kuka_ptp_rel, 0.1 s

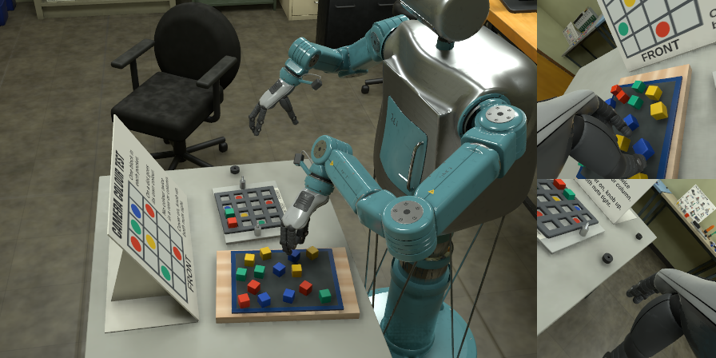R joints -3 51 10 144 44 -93 35, 353 -322 77, -11 0 -99, 99 0 -11, 96, tips 15 -12 123, 21 106 124, 4 106 125. L joints 82 32 -90 120 43 -109 119, 458 149 68, -1 0 -100, -81 -59 0, 16, tips 15 -25 124, 16 -69 125, 6 -43 74. Torso joints 301. Base. Camera 837 1112 1024, -25 -76 -60, -95 30 2

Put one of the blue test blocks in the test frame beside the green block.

R: PTP_REL {A1 -0.05, A2 -0.04, A3 -0.09, A4 -0.02, A5 -0.12, A6 0.06, A7 -0.01}
L: PTP_REL {A1 -0.15, A2 -0.07, A3 -0.83, A4 -0.37, A5 -0.42, A6 0.72, A7 0.37}
L: GRIP(16.6)
